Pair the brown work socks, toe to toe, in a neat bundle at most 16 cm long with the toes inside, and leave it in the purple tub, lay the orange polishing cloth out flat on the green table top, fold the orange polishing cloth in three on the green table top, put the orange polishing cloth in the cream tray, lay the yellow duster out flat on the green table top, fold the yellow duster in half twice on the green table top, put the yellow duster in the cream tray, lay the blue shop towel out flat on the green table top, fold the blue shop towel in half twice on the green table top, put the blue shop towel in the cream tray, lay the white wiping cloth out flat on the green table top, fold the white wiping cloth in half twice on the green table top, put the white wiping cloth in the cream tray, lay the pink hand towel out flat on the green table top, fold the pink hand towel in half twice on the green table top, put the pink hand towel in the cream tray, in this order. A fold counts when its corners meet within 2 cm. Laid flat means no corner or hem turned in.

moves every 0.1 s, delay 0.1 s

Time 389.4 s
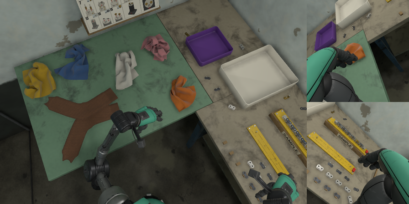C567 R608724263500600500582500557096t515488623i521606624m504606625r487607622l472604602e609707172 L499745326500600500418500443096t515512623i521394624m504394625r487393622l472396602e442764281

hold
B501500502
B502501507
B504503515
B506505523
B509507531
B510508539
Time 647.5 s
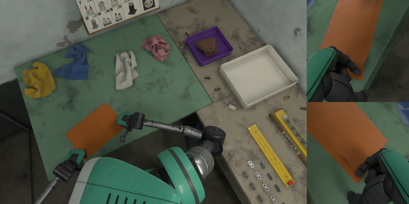C567 R469798338510599493417512554018t515524624i515571626m506543574r490540567l479539559e568747311 L417798295499599486494486401017t515476624i515430625m506456575r490460566l479461560e372741205

R512504486i500497500 Li500499500
R511503486 Li500500499
R511503486
R510504486
R510504486
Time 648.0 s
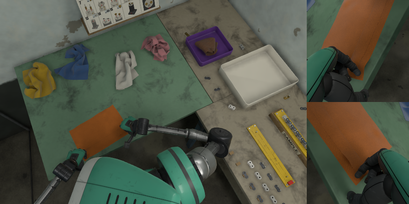C567 R474798331510599493417512554017t515524624i515569625m506543574r490540567l479539559e573744308 L417798295499599486494486401017t515476624i515431625m506456575r490460566l479461560e372741205

R510504485
R510504484
R508504487
Li500499501
Ri500501500
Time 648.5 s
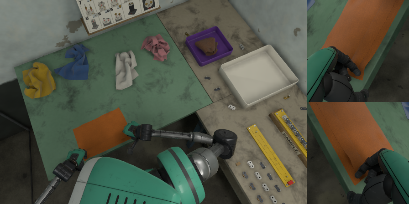C567 R477798326510599493417512554017t515524624i515568625m506543574r490540567l479539559e577742306 L417798295499599486494486401017t515476624i515431625m506456575r490460566l479461560e372741205

hold
Li499499500
hold
R502504498 L500501499
R504504494 L502501495
R506504490 L504501491
R507504488 L506502489
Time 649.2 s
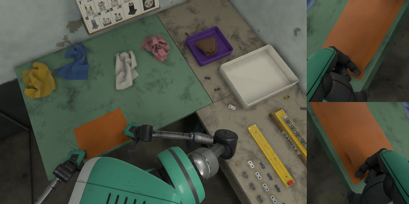C567 R478798324510599493417512554017t515524624i515569625m506543574r490540567l479539559e578742306 L418798293499599487495487401017t515476624i514430625m506456575r490460566l479461560e372740204

R507504488i500500501 L506502489
R507504489 L505502490
R506504492 L503502492i501500500e497495497
R505505494 L502502494
R503505495 L502501495
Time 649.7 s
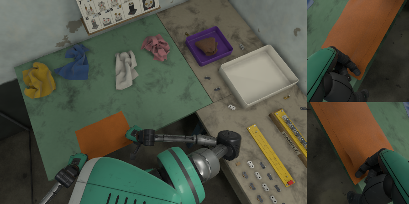C567 R480798320510599493417512554017t515524624i515570626m506543574r490540567l479539559e580740304 L420798289499599487494487401017t515476624i515431625m506456575r490460566l479461560e371738201

R503503496 L501499498
R503501498 L500497499
R502499499 L500495500
R501498500500500500500 L500495500501500500500
R501498500504500505500i500500499 L500496500507500500500
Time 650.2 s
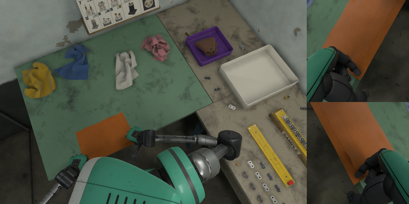C567 R481798319510599492417513554017t515524624i515569626m506543574r490540567l479539559e581739304 L420797289499599487495487401017t515476624i515430625m506456575r490460566l479461560e371737201

R502498500508500511500 L500499498513500499500
R502499498510500514500 L500500497517500499500
R502500498510500515500 L500500497518500499500
R501500498510500515500 L500500498519500499500
R501501499510500515500 L500502499519500498500
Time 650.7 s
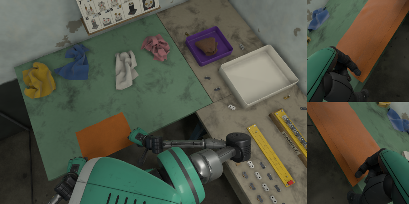C567 R481797320488599508417486554017t515524624i515569625m506543574r490540567l479539559e589731299 L420796289500599514495514401017t515476624i515430625m506456575r490460566l479461560e370729192

R500502499510500516500 L501502499518500498500
R500502500510500516500 L501502499518500499500
R500502500510500515500 L501502500519500499500
R499503500510500515500e503517453 L501504500518500499500
R499504500510500513500 L500504500516500499500
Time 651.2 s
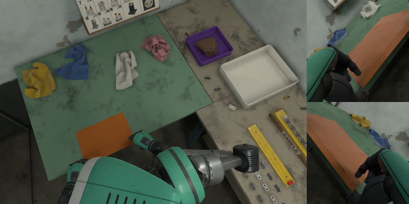C567 R479798320462590523425456549017t515524624i515569625m506543574r490540567l479539559e593733284 L421797290503590544495544410017t515476624i515430625m506456575r490460566l479461560e376729182

R498502500509500512500 L500503500514500499500e523514481
R499503501507500510500 L500503500512500500500
R500504501506500508500 L499503500511500500500
R501505500505500507500e435529402 L499503501510500500500
R501505499505500506500e437520427 L500503501509500499500
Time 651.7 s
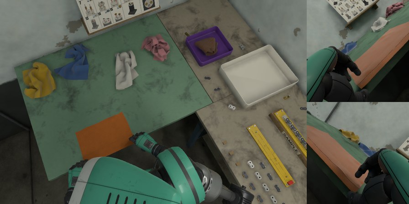C567 R479799320448579533434438543017t515524624i515569625m506543574r490540567l479539559e578747242 L421798290503579561495561421017t515476624i515430625m506456575r490460566l479461560e385735175

R500504500504500506500 L500503501508500499500
R499504501506500509500 L500504502510500499500
R498506502508500513500e462511483 L501506503514500500500
R498505501507501512500 L502505501513500499500
hold
